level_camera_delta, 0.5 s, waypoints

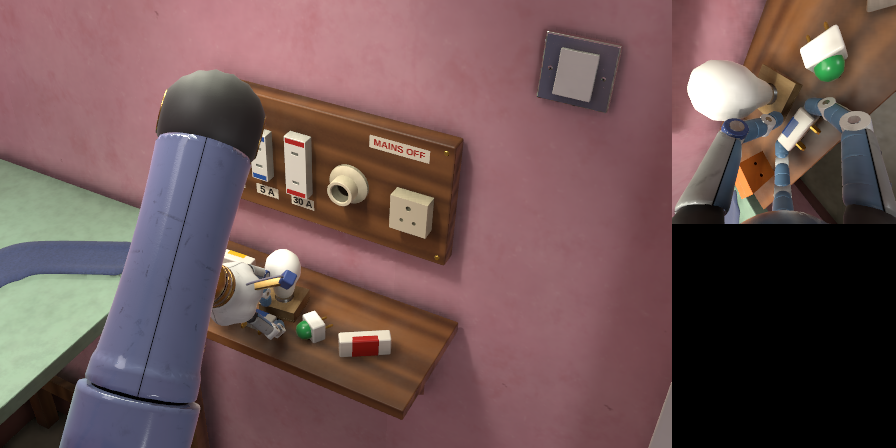R -114 840 917, 32 76 56, -37 65 -67, 40, tips 0 -10 146, 33 16 149, -34 16 149. Camera 1672, 0 60 80, 100 0 0

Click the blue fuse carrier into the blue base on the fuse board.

R496482493499502500485t500500500i488499498m512498498
